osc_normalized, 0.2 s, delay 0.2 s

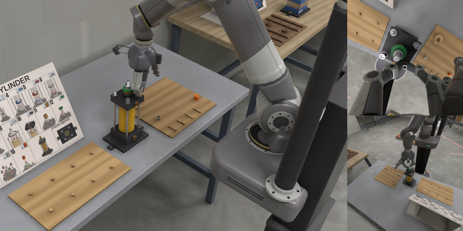R 559 0 220, 0 1 -100, 42 -91 -1, 8, tips 0 -18 176, 30 121 160, 0 14 177, -30 116 165. Base. Camera -253 967 1101, 44 -65 -62, -78 -62 10

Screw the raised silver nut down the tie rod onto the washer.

[-0.001, 0.003, 0.001, 0.001, -0.001, 0.497, 0.76, 0.000, -0.016, 0.001, 0.000, 0.000, 0.000, 0.000, 0.023, -0.003, 0.000, 0.000, 0.000, 0.000, 0.000, 0.000]
